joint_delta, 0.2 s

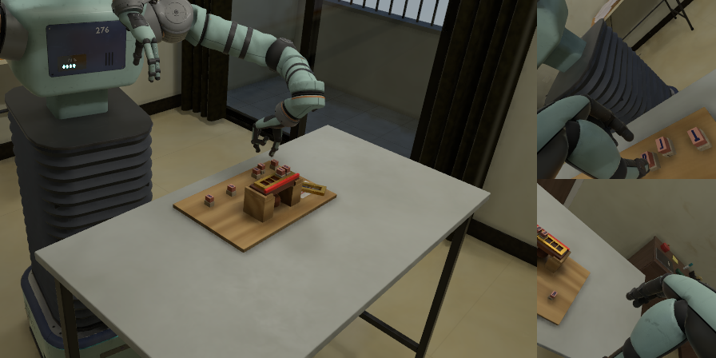R joints 131 35 -74 122 -130 116 -102, 339 50 1092, 0 0 -100, 100 0 0, 81, tips 13 -10 103, 18 89 104, 3 89 105. L joints 47 69 -36 93 162 -138 -61, 408 336 865, 0 -1 -100, 85 52 0, 14, tips 12 -21 104, 13 -58 105, 5 -37 62. Torso joints 205. Camera 1392 -399 1489, -69 53 -50, 57 82 9

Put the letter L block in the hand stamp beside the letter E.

R499499500500499499501500 L547521397527489489382501t500499500i500500500m500500500
